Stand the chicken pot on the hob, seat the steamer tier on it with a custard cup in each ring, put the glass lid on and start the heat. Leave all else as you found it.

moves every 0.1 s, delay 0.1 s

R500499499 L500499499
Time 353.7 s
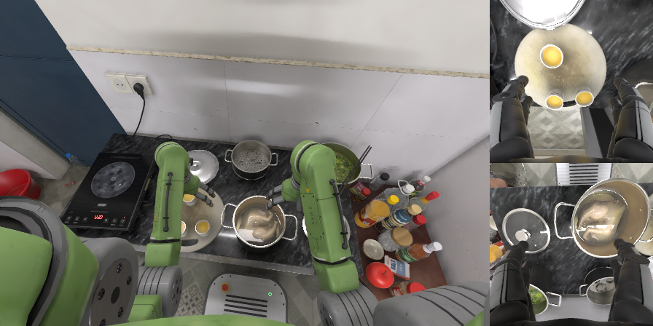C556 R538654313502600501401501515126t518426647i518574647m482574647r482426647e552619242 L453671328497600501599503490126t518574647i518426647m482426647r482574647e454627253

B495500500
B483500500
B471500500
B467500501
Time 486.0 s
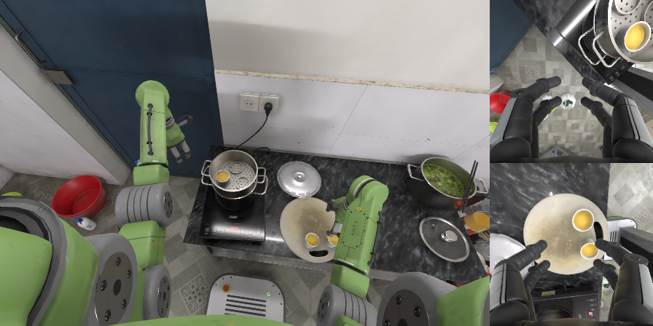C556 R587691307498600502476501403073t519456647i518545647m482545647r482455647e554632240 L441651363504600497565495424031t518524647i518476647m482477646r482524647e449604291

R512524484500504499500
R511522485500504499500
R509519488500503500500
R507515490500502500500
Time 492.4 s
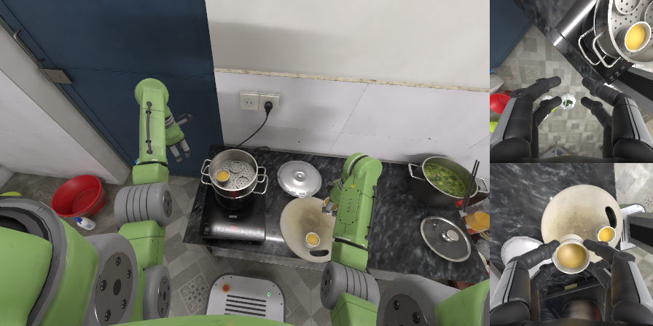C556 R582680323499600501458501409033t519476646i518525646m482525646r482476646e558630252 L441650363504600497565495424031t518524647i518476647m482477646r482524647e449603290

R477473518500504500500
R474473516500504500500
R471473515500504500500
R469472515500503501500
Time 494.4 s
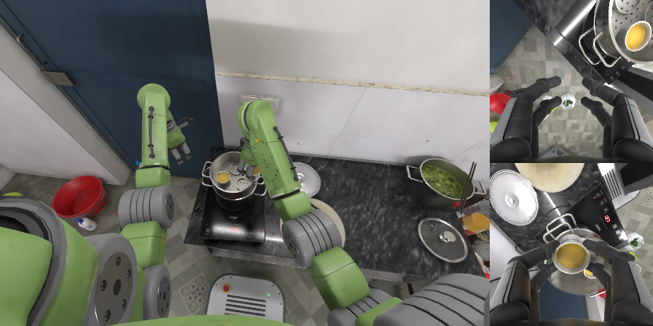C556 R508652344501600502436502424033t519476646i518525646m482525646r482476646e537611275 L441654363504600497565495424031t518524647i518476647m482477646r482524647e449607290

R482510500
R487514500
R493516499
R498516499
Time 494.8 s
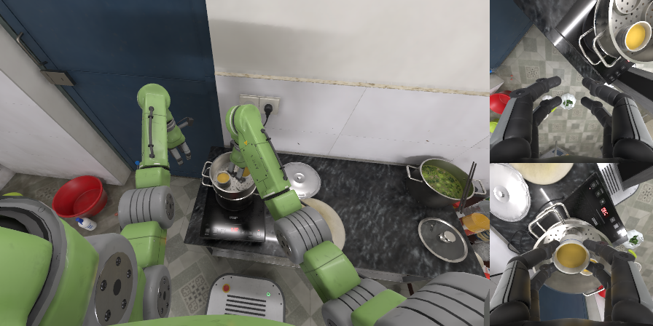C556 R500657344500600501435501424033t519476646i518525646m482525646r482476646e533613277 L441653363504600497565495424031t518524647i518476647m482477646r482524647e449607290

R500515499
R501514499
R501513499
R501512499
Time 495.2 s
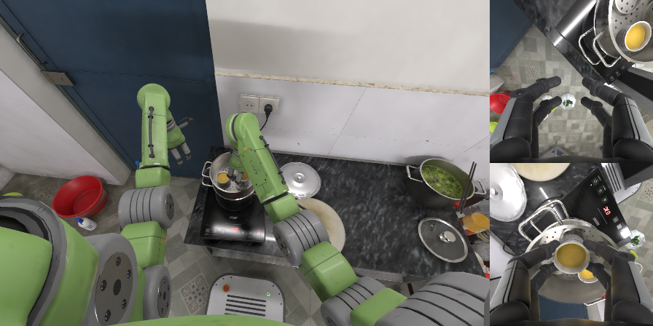C556 R500664344500600502435501424033t519476646i518525646m482525646r482476646e533616277 L441653363504600497565495424031t518524647i518476647m482477646r482524647e449607290

R500510499
R500508498t500516494i499477492m499478493r499522492
hold
hold
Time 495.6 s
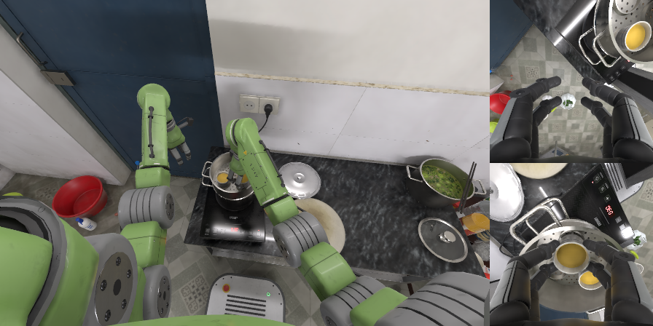C556 R500668344500600502435501424033t519476646i518525646m482525646r482476646e533619277 L441654363504600497565495424031t518524647i518476647m482477646r482524647e449607290

hold
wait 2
R502499499
hold
R502498498
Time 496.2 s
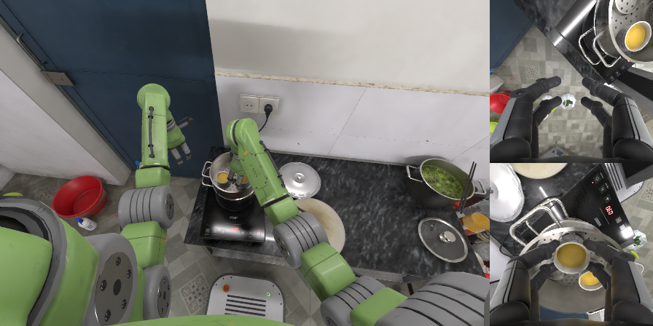C556 R500668344500600502435501424033t519476646i518525646m482525646r482476646e534619276 L441654363504600497565495424031t518524647i518476647m482477646r482524647e449607290

hold
hold
L501496499
R500500499
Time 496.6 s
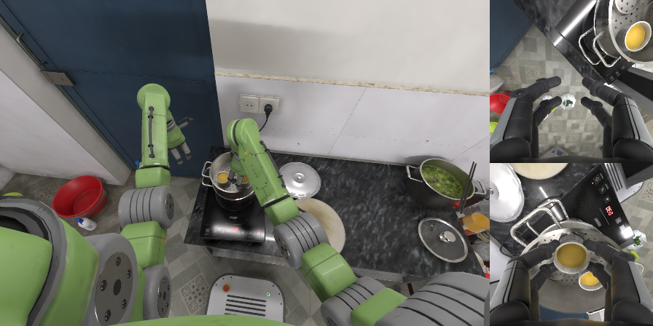C556 R500668344500600502435501424033t519476646i518525646m482525646r482476646e534619276 L441653363504600497565495424031t518524647i518476647m482477646r482524647e449607290

R500502500
R500503499
hold
hold
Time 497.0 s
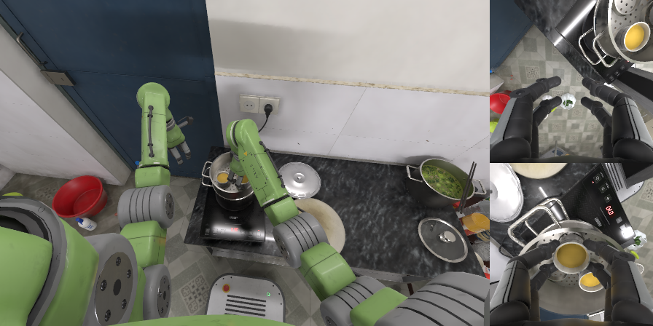C556 R500669344500600502435501424033t519476646i518525646m482525646r482476646e534619276 L441653363504600497565495424031t518524647i518476647m482477646r482524647e449607290

L501499498
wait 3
R501500499
R501501499
hold
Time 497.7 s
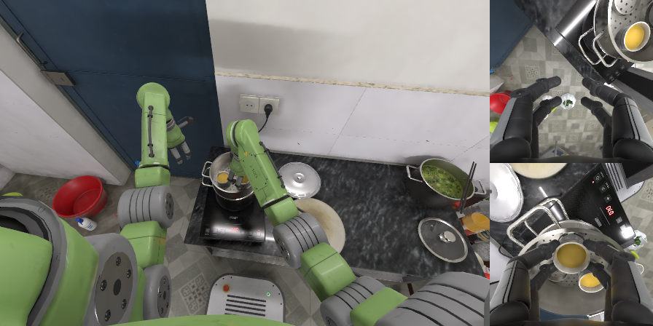C556 R500670344500600502435501424033t519476646i518525646m482525646r482476646e534620276 L441653363504600497565495424031t518524647i518476647m482477646r482524647e449607290

hold
R500501499
R500503499
R500505499
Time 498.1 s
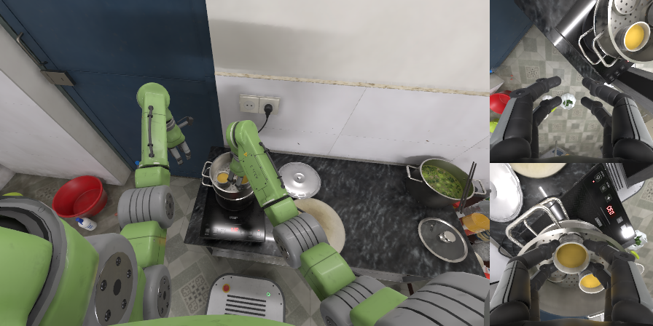C556 R499670345500600502435501424033t519476646i518525646m482525646r482476646e533620276 L441653363504600497565495424031t518524647i518476647m482477646r482524647e449607290

R501506499
hold
R501500499
hold
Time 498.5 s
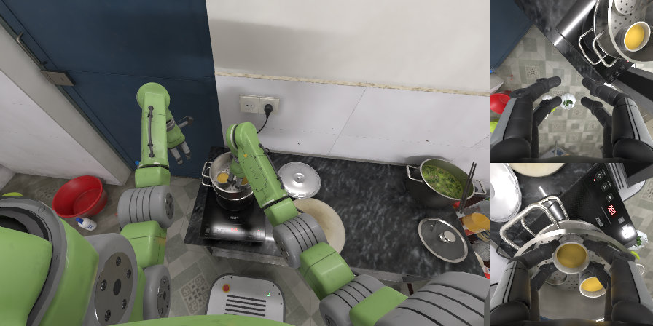C556 R499672345500600502435501424033t519476646i518525646m482525646r482476646e533621276 L441653363504600497565495424031t518524647i518476647m482477646r482524647e449607290

hold
R501500498
R501502499
R501503499
R501502499
hold
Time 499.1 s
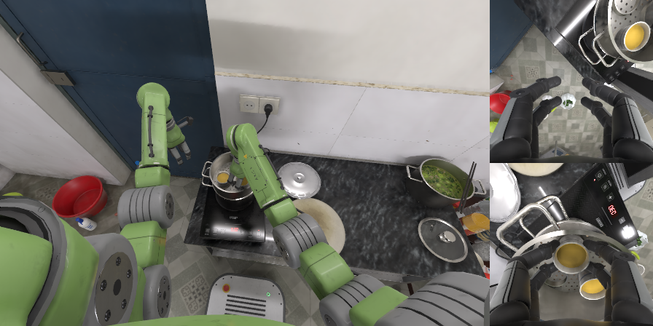C556 R499674345500600502435501424033t519476646i518525646m482525646r482476646e533621276 L441653363504600497565495424031t518524647i518476647m482477646r482524647e449607290

hold
Rt500512496i500482494m500483495r500516495
R501500498t500504499i500494499m500494499r500506499
Rt500499500i500501500m500501500r500499500
Rt500499500i500501500m500501500r500499500
Rt500499500i500502500m500502500r500499500
Rt500498500i500502500m500502500r500498500
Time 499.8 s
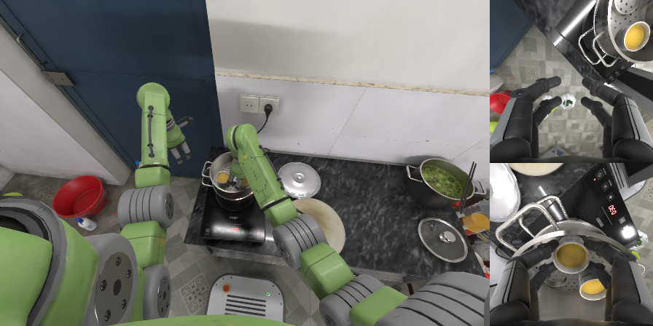C556 R499674345500600502435501424037t519474646i518527646m482527646r482474646e534621276 L441653363504600497565495424031t518524647i518476647m482477646r482524647e449607290

Rt500497500i500503500m500503500r500497500
Rt500497500i500504500
hold
hold
Ri500503500
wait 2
R501497498
R501493498
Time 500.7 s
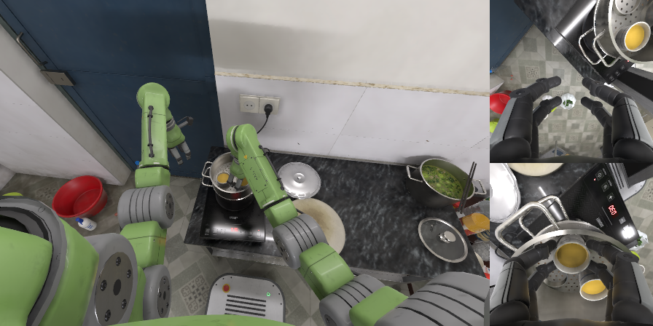C556 R499674345500600502435501424044t519471646i518531646m482530646r482471646e534621276 L441653363504600497565495424031t518524647i518476647m482477646r482524647e449607290

R501489498
R501485499
R501481499i500500499
R501477499i500499500
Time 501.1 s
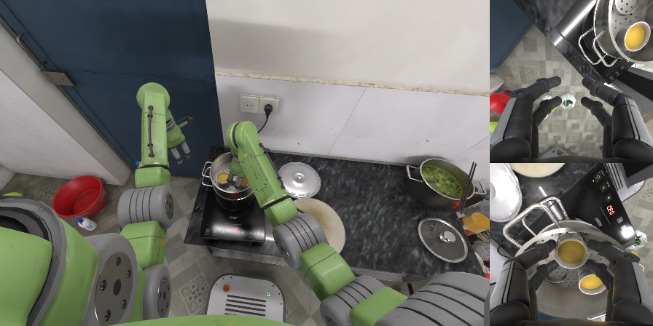C556 R499670345500600502435501424045t519471646i518532646m482530646r482471646e533620276 L441653363504600497565495424031t518524647i518476647m482477646r482524647e449607290

R501474498t499499500m500501500r500499500
R500473498
R500482498
Rt500499500r500499500
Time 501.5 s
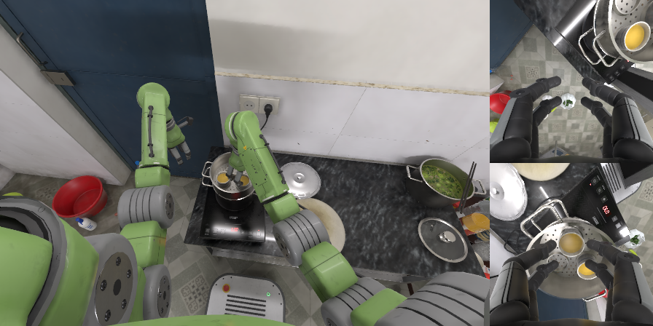C556 R499660344499600502435501424045t519470646i518531646m482530646r482470646e533615277 L441653363504600497565495424031t518524647i518476647m482477646r482524647e449607290

hold
hold
R509502498500501500500t500494500i500506500m500506500r500494500 L501502499
R517502498500502500500t500488500i500511500m500512500r500488500
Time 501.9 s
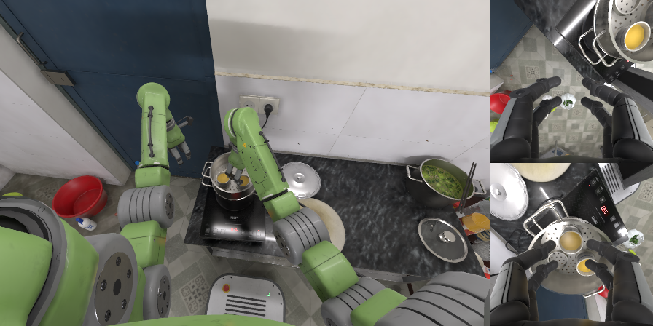C556 R500658344500600502435501424046t519469646i518531646m482531646r482469646e533614277 L441653363504600497565495424031t518524647i518476647m482477646r482524647e449607290

R523501497500503500500t500487500i500513500m500513500r500486500
R526499497500504500500m500510500r500490500
R529500495500504500500
R531499495500504500500
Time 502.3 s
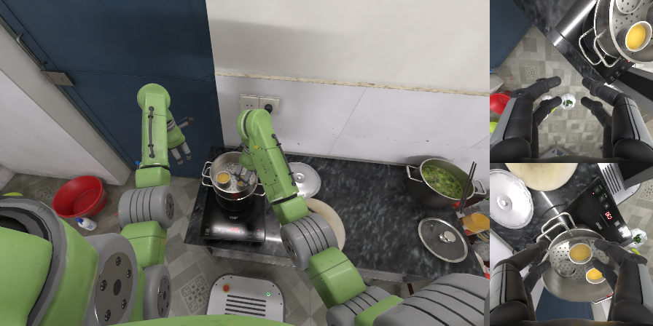C556 R509659343500600502431501428071t519456646i518543646m482544647r482456646e537616275 L441654363504600497565495424031t518524647i518476647m482477646r482524647e449607290

R532500496500505500500
R533500496500505500500
R534500496500506499500
R534500495500506499500
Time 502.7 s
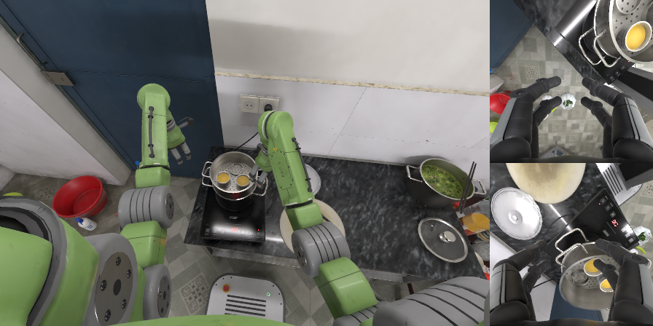C556 R523659342499600502426501433073t519455646i518544646m482545647r482455646e543617271 L441654363504600497565495424031t518524647i518476647m482477646r482524647e449607290

R533503491500506500500
R532508486500507500500
R530515480500507499500
R529521475500507499500
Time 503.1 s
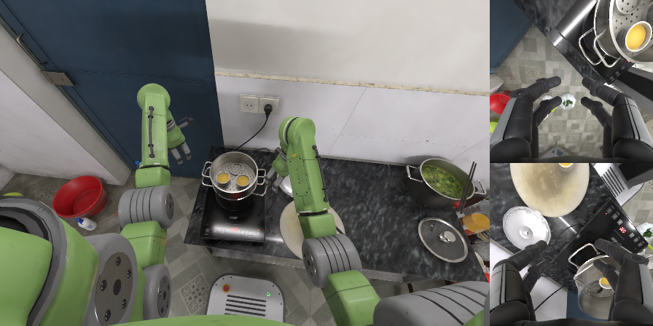C556 R536661338499600503420501440073t519455646i518544646m482545647r482455646e548620266 L441654363504600497565495424031t518524647i518476647m482477646r482524647e449607290

R527526470499507500500
R527529468499507500500
R526530469500507499500
R524530470500507499500
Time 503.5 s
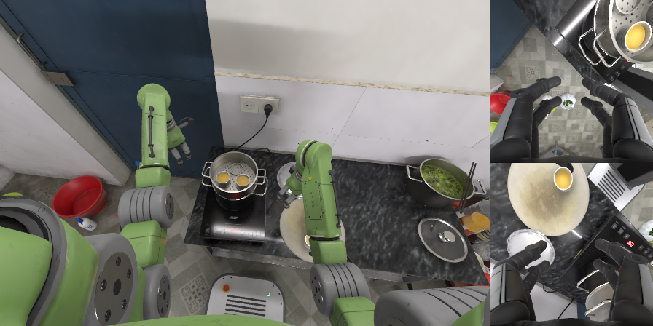C556 R548673326500600502414501449073t519455646i518544646m482545647r482455646e552627253 L441653363504600497565495424031t518524647i518476647m482477646r482524647e449607291

R522530471500507500500
R521529474500506500500
R520528476500505499500
R519528478500504499500
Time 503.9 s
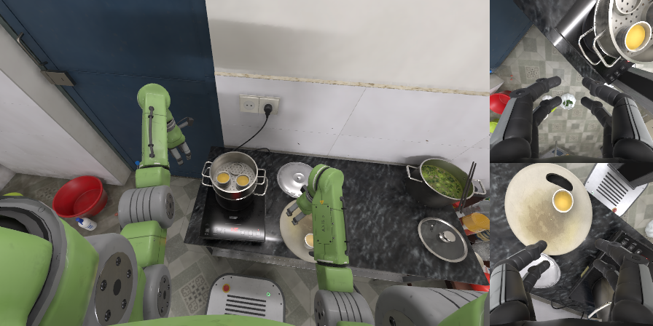C556 R557686315500600502410501457073t519455646i518544646m482545647r482455646e553633240 L441654363504600497565495424031t518524647i518476647m482477646r482524647e449607291

R517526479500504500500
R516525480500503500500
R514523482500503499500
R513522483500503499500
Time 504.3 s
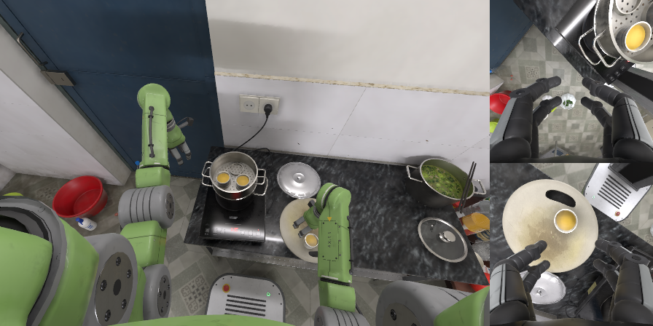C556 R564697307500600502407501462073t519455646i518544646m482545647r482455646e552635232 L441654363504600497565495424031t518524647i518476647m482477646r482524647e449607291

R511521484500503500500
R509520486500503500500
R508516489
R506512491500501499500
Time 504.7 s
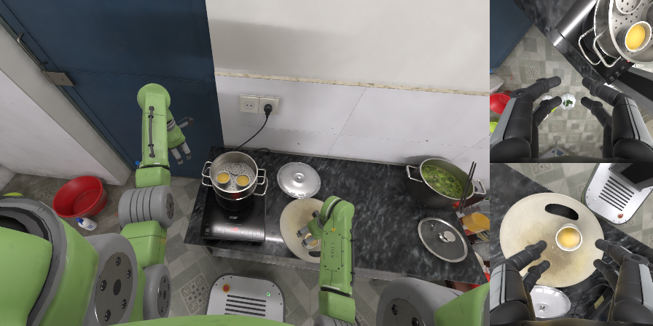C556 R569706301500600502406501466073t519455646i518544646m482545647r482455646e550637227 L441654363504600497565495424031t518524647i518476647m482477646r482524647e449607291

R504507494
R501502497500501500500
hold
hold
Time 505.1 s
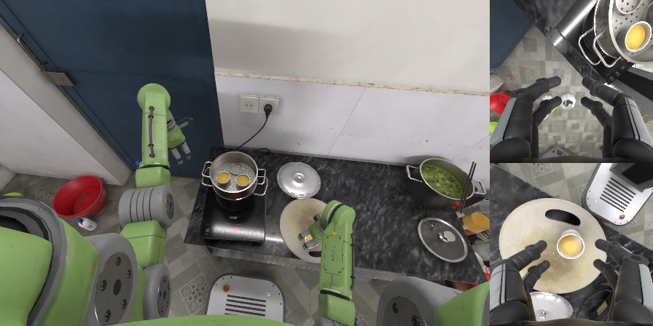C556 R570709299501600501405501467073t519455646i518544646m482545647r482455646e549637226 L441654363504600497565495424031t518524647i518476647m482477646r482524647e449607291

hold
hold
R500499500
R500498500
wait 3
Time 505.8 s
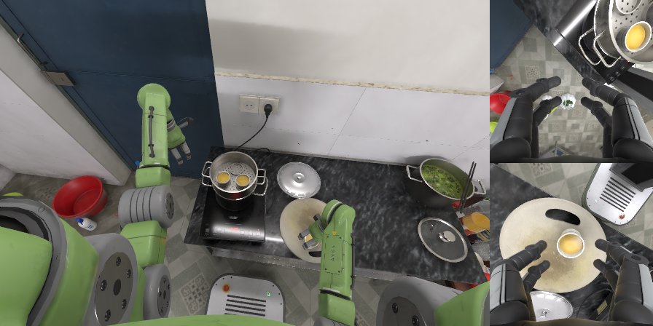C556 R570708299501600501405501467073t519455646i518544646m482545647r482455646e549637226 L441654363504600497565495424031t518524647i518476647m482477646r482524647e449607291

R500503499e500507499
R501508499501500500500
R501512499
R501514500 L500498499
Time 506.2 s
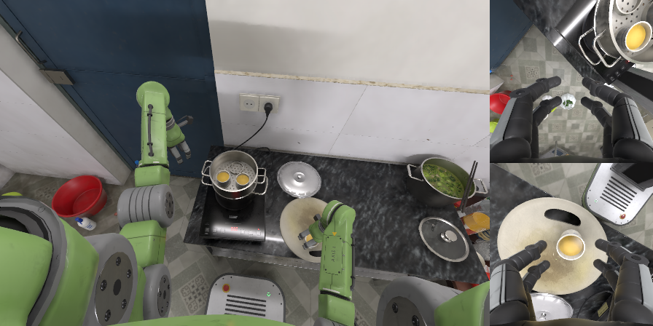C556 R570709299501600502405501467073t519455646i518544646m482545647r482455646e549638226 L441652363504600498565495424031t518524647i518476647m482477646r482524647e449606291

R501516499500499500500
R501516499
R500514499
R500510499
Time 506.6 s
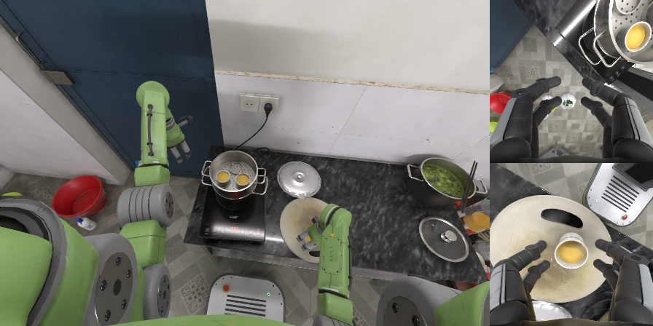C556 R570716299501600502406501466073t519455646i518544646m482545647r482455646e549639227 L441652363504600497565495424031t518524647i518476647m482477646r482524647e449606291

R500505499
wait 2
Rt500503500i500497500m500497500r500503500
Rt500506500i500495500m500495500r500505500
Ri500495500m500495500r500505500
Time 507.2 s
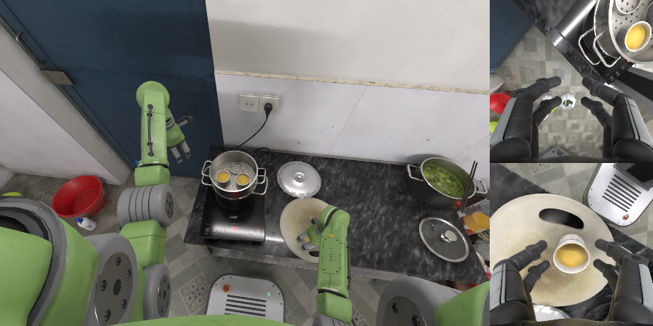C556 R570718299501600502406501467071t519457646i518543646m482544647r482456646e549639227 L441652363504600497565495424031t518524647i518476647m482477646r482524647e449606291

Rt500505500i500495500m500495500r500505500
Rt500505500i500495500m500495500r500505500
Rt500505500i500495500m500495500r500505500
Rt500504500i500495500m500495500r500505500
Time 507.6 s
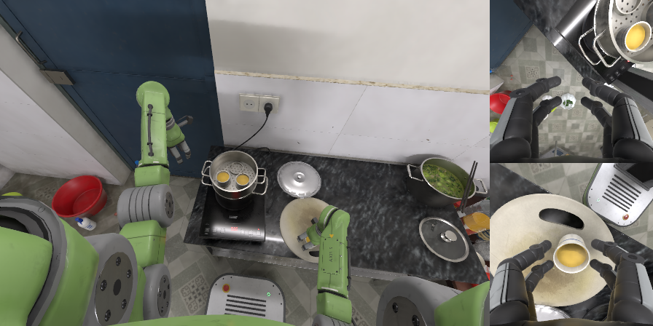C556 R570718299501600502406501466058t519464646i518537646m482538647r482462646e549639227 L441652363504600497565495424031t518524647i518476647m482477646r482524647e449606291

Rt500504500i500495500m500495500r500505500
Rt500504500i500495500m500495500r500505500
Rt500504500i500495500m500495500r500505500
Rt500504500i500495500m500495500r500505500
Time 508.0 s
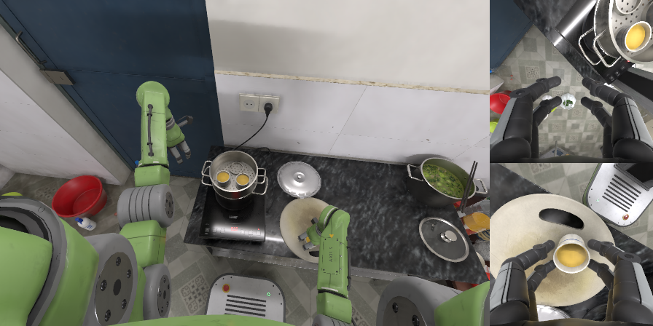C556 R570718299501600502406501466047t519469646i518532646m482533647r482468646e549639227 L441652363504600497565495424031t518524647i518476647m482477646r482524647e449606291

Rt500504500i500495500m500495500r500505500
Rt500504500i500495500m500495500r500505500
Rt500504500i500495500m500495500r500505500
Rt500499500i500501500m500500499r500501500
Rt500505499i500492498m500491498r500508498
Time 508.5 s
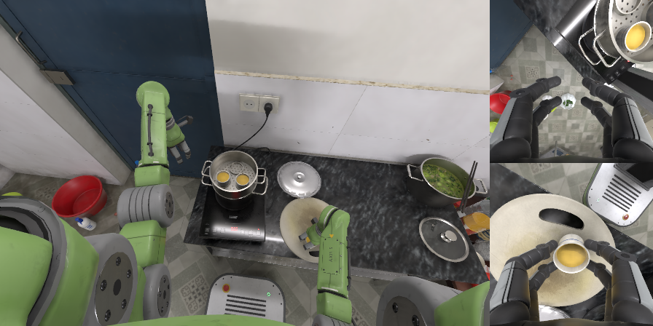C556 R570718299501600502406501466038t519473647i518527647m482528647r482473647e550639227 L441652363504600497565495424031t518524647i518476647m482477646r482524647e449606291

Rt500512497i500483495m500482495r500517495
Rt500517495i500476492m500475492r500524492
Rm500477492
Re500507499
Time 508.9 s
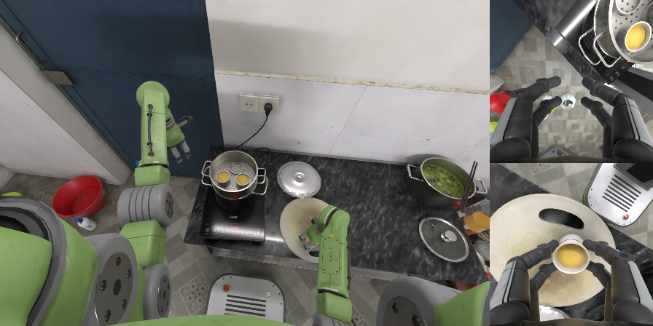C556 R570718299501600502406501466035t519474646i518525646m482525646r482475646e549639227 L441652363504600497565495424031t518524647i518476647m482477646r482524647e449606291

R500494499
R500489499m500479493
R500485500
R500484499
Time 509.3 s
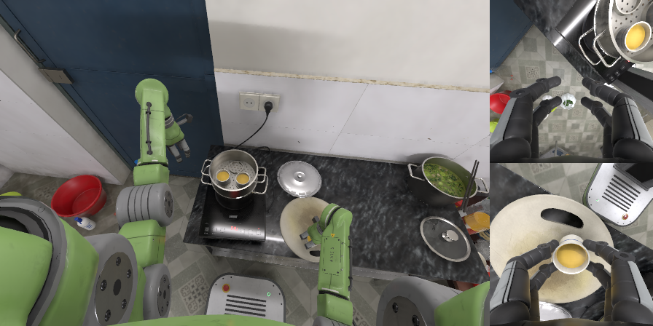C556 R570713299501600502406501467034t519474646i518525646m482525646r482475646e549639226 L441650363504600497565495424031t518524647i518476647m482477646r482524647e449605291

R500481501
R500481501
R500480501500501500500
R500481501
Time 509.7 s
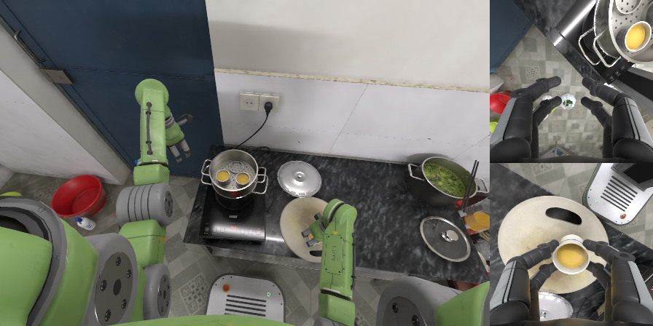C556 R570705300501600502406501467034t519474646i518525646m482525646r482475646e549638226 L441650363504600497565495424031t518524647i518476647m482477646r482524647e449605291

R498481505500502500500
R496480510500503500500
R494480517500503500500
R493480522500503500500
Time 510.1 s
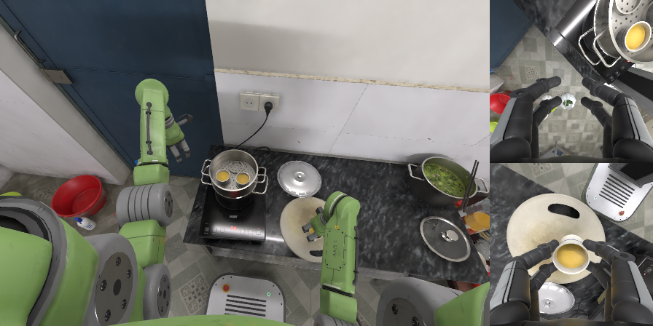C556 R569697303501600503405502470034t519474646i518525646m482525646r482475646e550637228 L441650363504600497565495424031t518524647i518476647m482477646r482524647e449605291

R490479526500504500500
R488477530500504501500
R486477533500504501500
R484477535500504500500
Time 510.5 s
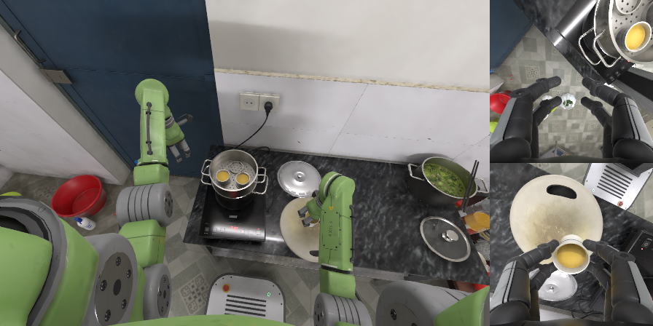C556 R564688315501600502403501475034t519474646i518525646m482525646r482475646e553636238 L441650363504600497565495424031t518524647i518476647m482477646r482524647e449605291

R483476533500504500500
R483474530501504500500
R483470525501505501500
R484467520500506501500
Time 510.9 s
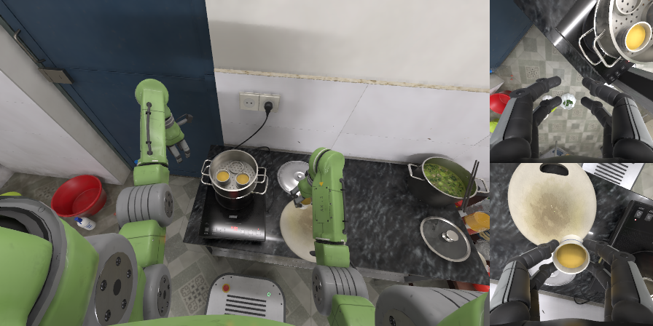C556 R557678329501600502402502482034t519474646i518525646m482524646r482475646e554632252 L441650363504600497565495424031t518524647i518476647m482477646r482524647e449605291

R483462518500507500500
R482459517501507500500e496474523
R481458516501507501500e495467520
R481460514500507501500e495464518 Le500502502
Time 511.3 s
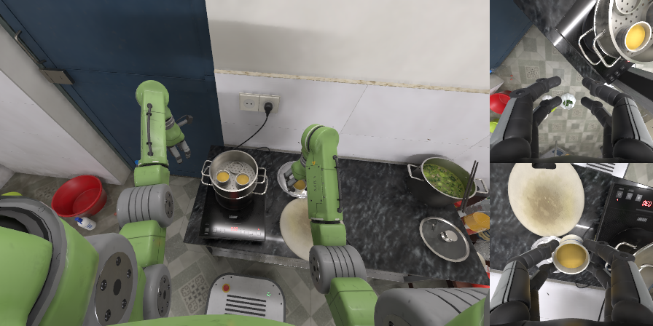C556 R550664338501600503400502492034t519475646i518525646m482524646r482475646e552627262 L441652363504600497565495424031t518524647i518476647m482477646r482524647e449607291

R479468513500507500500e493469518
R477475514500507500500e492474517
R473484515500506500500e490480518
R470492517500505501500
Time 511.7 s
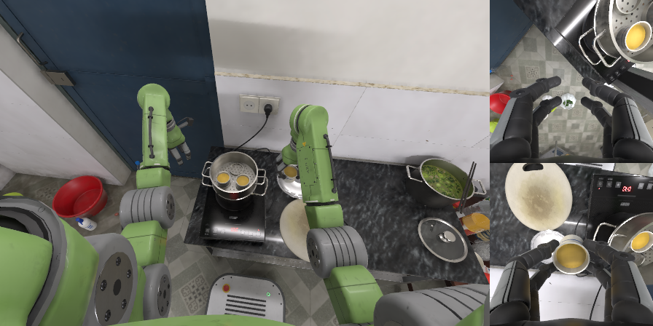C556 R540653344502600502400502502034t519475646i518525646m482524646r482475646e550614269 L441653363504600497565495424031t518524647i518476647m482477646r482524647e449608291

R466496519501504501500
R463497520501504500500
R459498519501504500500
R457498519501504501500
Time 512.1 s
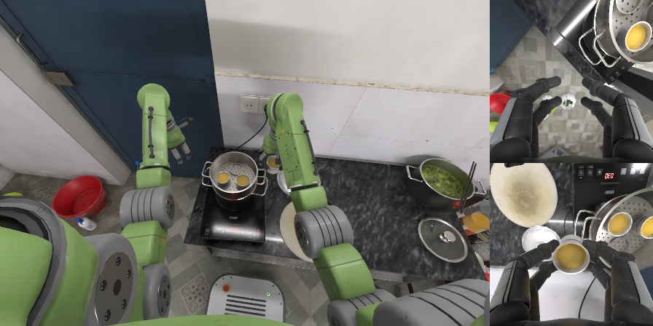C556 R525652353502600502400502509034t519475646i518525646m482524646r482475646e544611278 L441653363504600497565495424031t518524647i518476647m482477646r482524647e449608291

R459498518501504501500
R463497516501504501500
R466498513501504501500t499515494i501479493m501480493r501522492
R469499510501504501500
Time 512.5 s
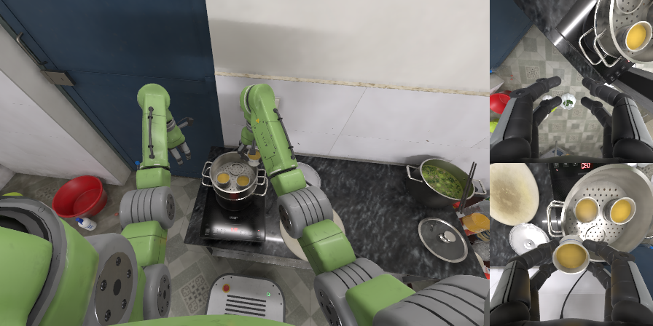C556 R508651361502600501401502515034t519475646i518525646m482524646r482475646e535608288 L441653363504600497565495424031t518524647i518476647m482477646r482524647e449608290

R474500506501503501500
R479502503
R482508501501501501500
R484513500
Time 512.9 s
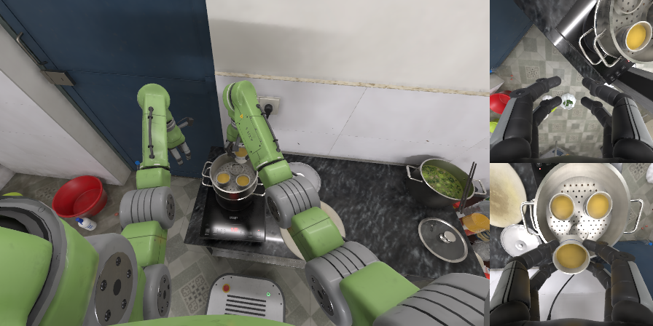C556 R497652364502600501402501519033t519475646i518525646m482525646r482476646e529605293 L441653363504600497565495424031t518524647i518476647m482477646r482524647e449608290

R490515500i501479493m501480493r501521493
R495515500
R498515500i501479493m501480493r501521493
R500514499i501479493m501480493r501521493
